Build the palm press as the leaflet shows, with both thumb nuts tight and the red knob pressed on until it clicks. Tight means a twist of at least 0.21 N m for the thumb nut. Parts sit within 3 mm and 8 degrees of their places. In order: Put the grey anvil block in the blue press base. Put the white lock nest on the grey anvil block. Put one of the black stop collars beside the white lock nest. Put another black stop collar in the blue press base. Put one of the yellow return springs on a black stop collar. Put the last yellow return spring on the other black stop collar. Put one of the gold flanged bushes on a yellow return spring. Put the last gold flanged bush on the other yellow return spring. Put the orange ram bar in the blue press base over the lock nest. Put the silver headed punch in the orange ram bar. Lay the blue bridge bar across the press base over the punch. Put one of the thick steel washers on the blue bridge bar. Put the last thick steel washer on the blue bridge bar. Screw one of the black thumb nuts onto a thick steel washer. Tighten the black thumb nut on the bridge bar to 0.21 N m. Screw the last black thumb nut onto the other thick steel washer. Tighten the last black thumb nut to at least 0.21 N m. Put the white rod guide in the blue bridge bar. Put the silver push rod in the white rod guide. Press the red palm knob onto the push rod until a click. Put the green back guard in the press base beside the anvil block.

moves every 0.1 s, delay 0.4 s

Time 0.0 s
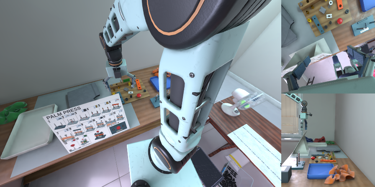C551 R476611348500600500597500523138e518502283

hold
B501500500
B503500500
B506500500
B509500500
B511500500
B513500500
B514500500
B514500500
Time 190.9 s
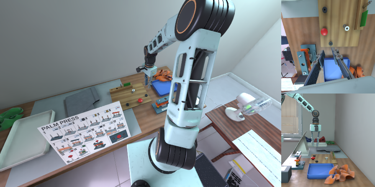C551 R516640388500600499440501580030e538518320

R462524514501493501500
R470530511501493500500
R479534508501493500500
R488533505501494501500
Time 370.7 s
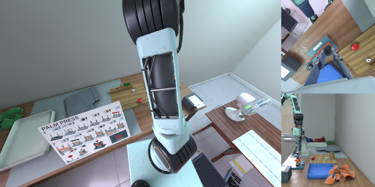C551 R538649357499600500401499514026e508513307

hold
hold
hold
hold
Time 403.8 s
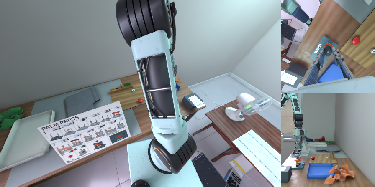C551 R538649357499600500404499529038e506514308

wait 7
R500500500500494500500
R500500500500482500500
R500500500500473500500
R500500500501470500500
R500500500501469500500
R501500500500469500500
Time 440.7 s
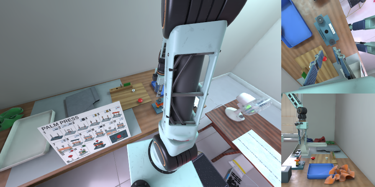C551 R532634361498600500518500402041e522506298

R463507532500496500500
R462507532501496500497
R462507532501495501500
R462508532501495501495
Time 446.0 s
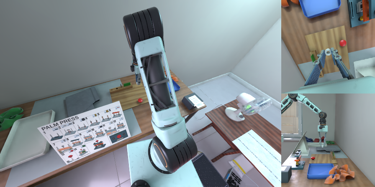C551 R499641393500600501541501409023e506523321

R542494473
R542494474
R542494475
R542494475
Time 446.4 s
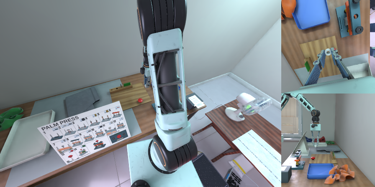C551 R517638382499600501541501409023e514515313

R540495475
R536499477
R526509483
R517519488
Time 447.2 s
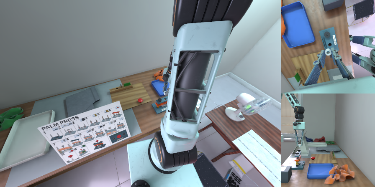C551 R551636361499600500541501409023e528507301

R499507501
R499504500
R499502500
hold
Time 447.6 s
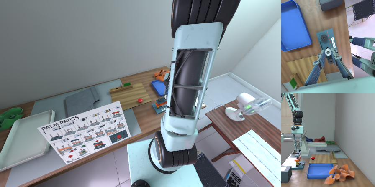C551 R554644359500600500541500409023e529510306

hold
hold
R500501501
R500503501
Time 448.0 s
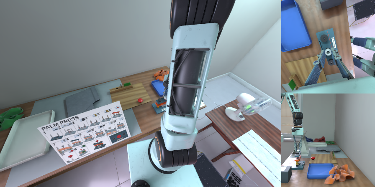C551 R553647359500600500541500409023e529510308

R500503500
R500502500
hold
R500501500
R500502500
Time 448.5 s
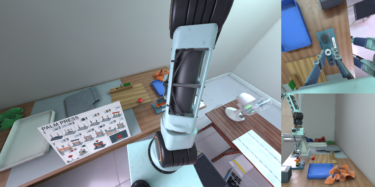C551 R553647360500600500541500409023e529511309

hold
R500500500
hold
hold
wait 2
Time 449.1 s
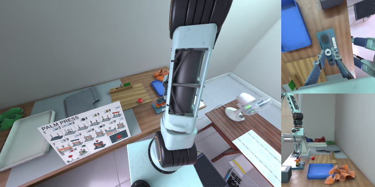C551 R553648360500600500541500409023e529511309

hold
hold
R501500499
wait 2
R500501500
hold
R500502500
hold
R501502500
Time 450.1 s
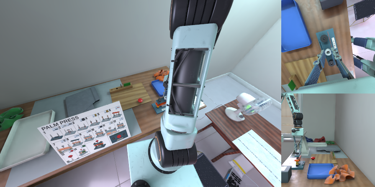C551 R553648360500600500541500409023e529511309

R500502500
R500503500
R499503500
R499502500
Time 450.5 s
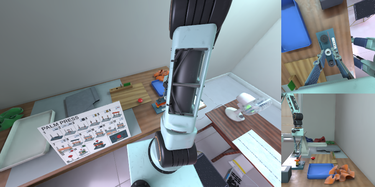C551 R553649360500600500541500409023e529511310

R500502500
hold
R500501500
R500501500
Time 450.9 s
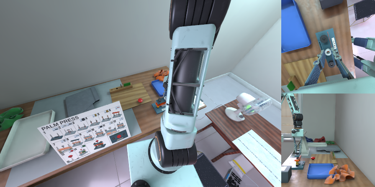C551 R554650360500600500541500409023e529512310

R500502500
hold
R500501500
R500501500
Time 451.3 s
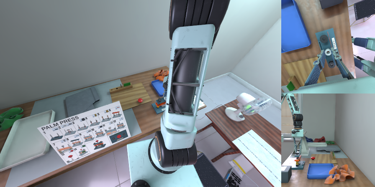C551 R554650360500600500541500409023e529512311

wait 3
R500502500500500500514
R500502500500500500513
hold
R500501500
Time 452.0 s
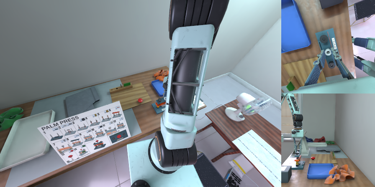C551 R554651360500600500541500409023e530512311

hold
hold
R499497500
R498492501
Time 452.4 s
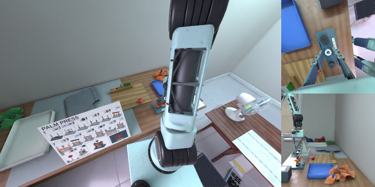C551 R554651360500600500541500409036e530512311

R494484503
R488479506
R476480512
R464484518
R459491521
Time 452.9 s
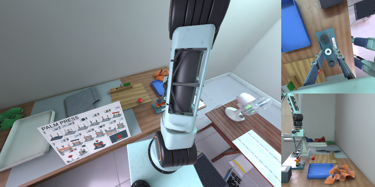C551 R553650359500600500541500409037e529512310

R459498521
R459502521
R459502521500500501503
R458502521500500501503
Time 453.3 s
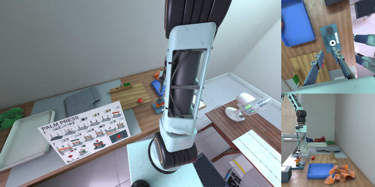C551 R543641364500600500541500409037e525509306

R457502521501500500496
R457502520
R457502520500500501496
R458503521500500501500
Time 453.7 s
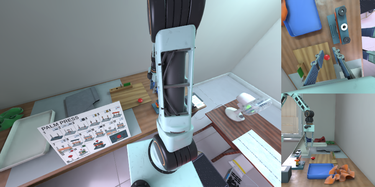C551 R525641373500600499541499409039e517513310

R458504522
R457503521
R458502520
R460501520501500500503
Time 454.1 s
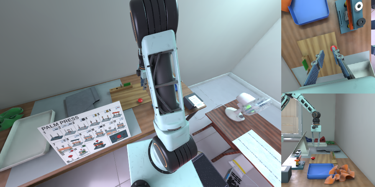C551 R506642382500600499540499409034e509518315

R459500521501500501497
R458502522
R458504522
R460508520
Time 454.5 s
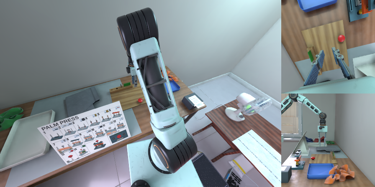C551 R488643391500600499540499409034e500525321

R463511518
R471514515
R479517512
R486518509501500500503
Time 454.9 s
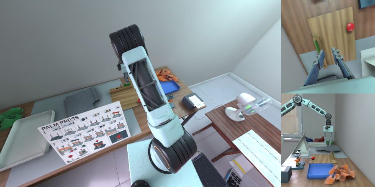C551 R469644400500600499540500408031e492536326

R491517506
R495513503500499501497
R498511500
R500507500501500500500
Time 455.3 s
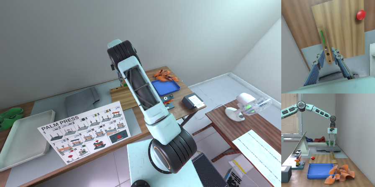C551 R457649406500600499540499409031e486549332

R500504500
hold
hold
hold
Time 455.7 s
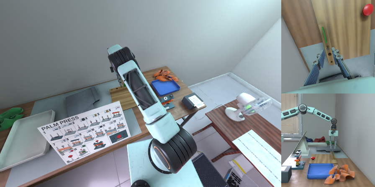C551 R454655408500600499541499409030e485555334

hold
R501507500500500500503
R501514500500500500496
R501517500
R501515501500500500493
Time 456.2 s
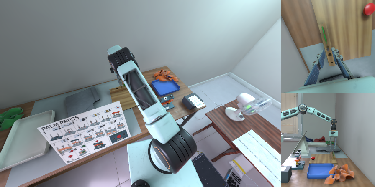C551 R454657408500600500541500409030e484555334

R501511501
R500507500
R500502500
hold
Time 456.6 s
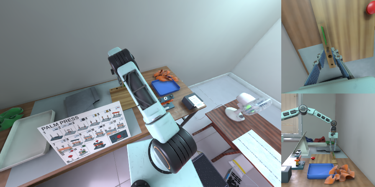C551 R454662408500600500541500409026e484557335

hold
R500500500500500500476
hold
hold
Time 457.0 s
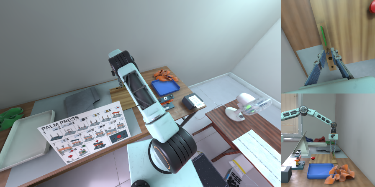C551 R454665408500600500541500409024e484559336

hold
hold
hold
hold
hold
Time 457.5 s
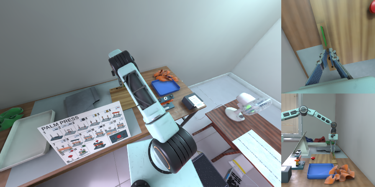C551 R454665408500600500541500409011e484559336

R500499500
hold
R500497500
R500495500
R500494500
R500493500
R501492500
R501492500
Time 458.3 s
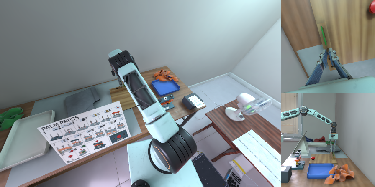C551 R454664408500600500541500409011e484559336

R500492500
R500492501
R500492500
R500493500
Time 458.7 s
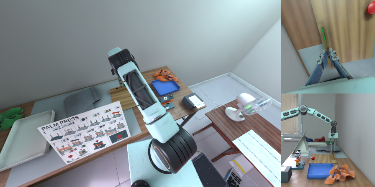C551 R454661408500600500541500409011e484557335

R499494500
R500495500
R500496500
R500496500
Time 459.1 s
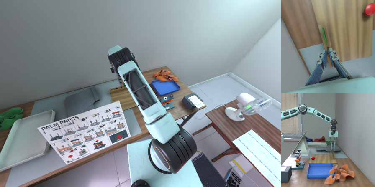C551 R454657408500600500541500409011e485555335

hold
R500498500
hold
hold
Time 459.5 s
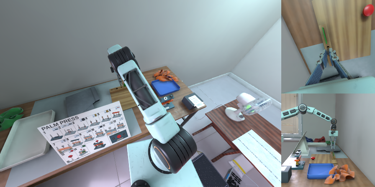C551 R454656408500600500541500409011e485554334

hold
R500496500
R500490499
R501481498
R505474497
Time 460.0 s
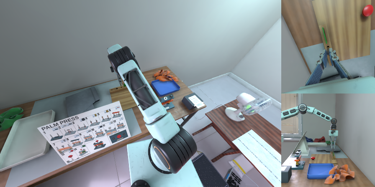C551 R454655408500600500541500409011e485554334

R514470493
R524468488
R534474484
R539485482
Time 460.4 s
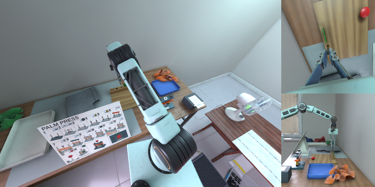C551 R454650408500600500541500409011e485551333

R541493481
R541495480
R543497478
R544498478
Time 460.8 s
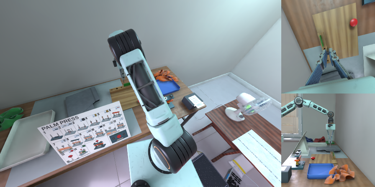C551 R466637402500600501541501409011e491538327

R545498479
R544497480
R544496479
R542495478
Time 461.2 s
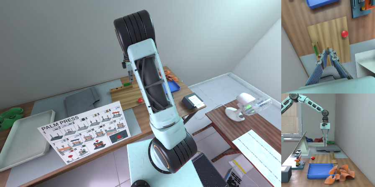C551 R485636394500600501541501409011e499526320

R541494477499500500500
R541495477
R542496478
R543496478
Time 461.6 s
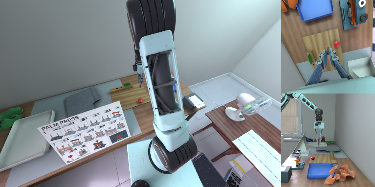C551 R502635386500600501541501409011e508517313

R543496478
R542496478
R541496479
R538497481
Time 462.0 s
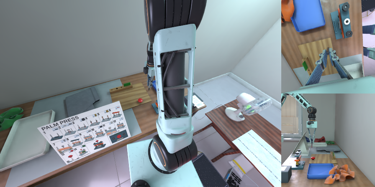C551 R523632375499600500541501409011e517511307

R533498483
R528500485
R521505489
R514511493
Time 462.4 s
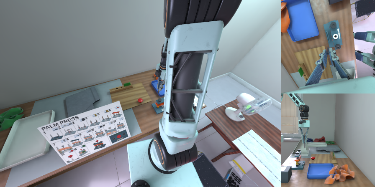C551 R541631366499600500541501409011e524507300

R508513496
R503511498
R501507499
R500503501
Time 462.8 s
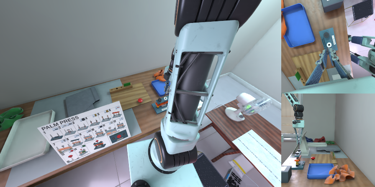C551 R552632360499600500541500409011e528506298

R500501501
hold
hold
R500501499
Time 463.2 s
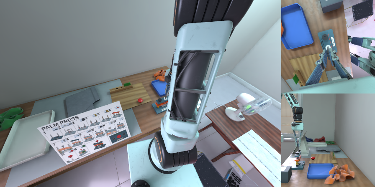C551 R554636359500600500541500409011e529507301

R500503499
R501504499
R500503500
R500502501
R500502500
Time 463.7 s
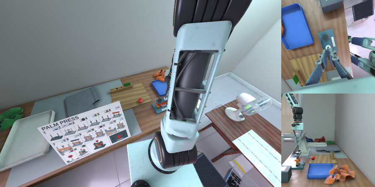C551 R554637360500600500541500409011e529507301

R500502500
hold
R500502500
R500504500
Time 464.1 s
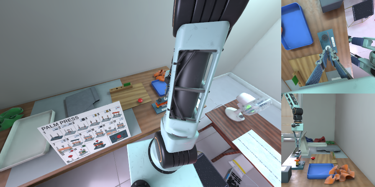C551 R554638359500600500541500409011e529507302

R500506500
R500506499
R500506499
R500505500
